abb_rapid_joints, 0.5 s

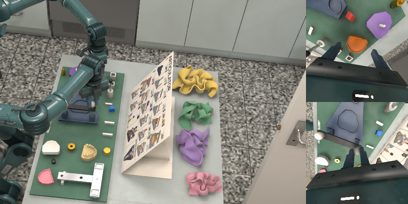R joints 94 10 -89 74 -87 93 -61, 505 -1 120, 0 0 -100, 81 58 0, 18. L joints 94 47 -98 95 -88 84 -104, 490 236 70, 0 0 -100, -48 88 0, 92. Torso joints 378. Base. Camera 672 -1226 1543, 4 66 -75, 99 6 10
T_ROB_R: MoveAbsJ [93.8,9.9,-89.0,74.2,-86.8,92.5,-61.0], vmax, fine, tool0;
T_ROB_R: g_MoveTo 18.0;
T_ROB_L: MoveAbsJ [93.8,47.4,-98.0,95.4,-87.9,84.4,-103.8], vmax, fine, tool0;
T_ROB_L: g_MoveTo 92.3;
Set_torso [378.3];
Set_base [0.0,0.0,0.0];

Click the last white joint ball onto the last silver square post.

T_ROB_R: MoveAbsJ [92.8,10.0,-89.6,74.5,-87.5,91.6,-60.9], vmax, fine, tool0;
T_ROB_R: g_MoveTo 0.0;
Set_base [-0.1,-0.2,0.0];
